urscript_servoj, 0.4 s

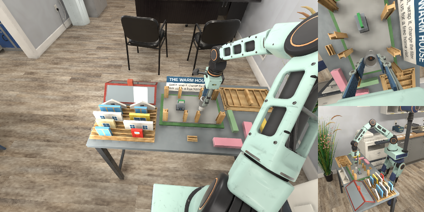R joints 34 51 39 92 -39 51 -71, 567 -70 100, 0 0 -100, 100 1 0, 45. Torso joints 404. Base. Camera -4 141 729, 63 5 -78, 7 -100 0
servoj([0.5918, 0.8879, 0.6764, 1.6091, -0.6724, 0.8897, -1.2419])
rq_move(172)
set_torso([0.404])
set_base([0.000, 0.000, 0.0000])

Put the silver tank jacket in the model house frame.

servoj([0.5794, 0.9228, 0.6521, 1.6090, -0.6928, 0.8524, -1.2313])
rq_move(183)
set_base([0.000, 0.000, 0.0001])
